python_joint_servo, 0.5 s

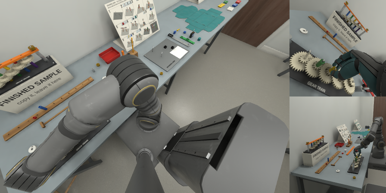R joints -31 5 49 114 -46 69 109, 244 331 87, 3 1 -100, 98 -17 3, 10, tips 13 26 104, 21 50 106, 6 49 105. Torso joints 419. Base. Camera -18 114 550, 31 -32 -90, -72 -69 0
arm.servo_j([-0.535, 0.079, 0.849, 1.981, -0.799, 1.212, 1.895])
arm.gripper.move(0.010)
arm.move_thumb(0.013, 0.026, 0.104)
arm.move_index(0.021, 0.050, 0.106)
arm.move_middle(0.006, 0.049, 0.105)
torso.move(0.419)
base.move(0.000, 0.000, 0.000)

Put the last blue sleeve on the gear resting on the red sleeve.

arm.servo_j([-0.447, 0.154, 0.768, 1.788, -0.830, 1.154, 1.592])
arm.gripper.move(0.024)
arm.move_thumb(0.013, 0.021, 0.104)
arm.move_index(0.020, 0.058, 0.105)
arm.move_middle(0.006, 0.058, 0.105)
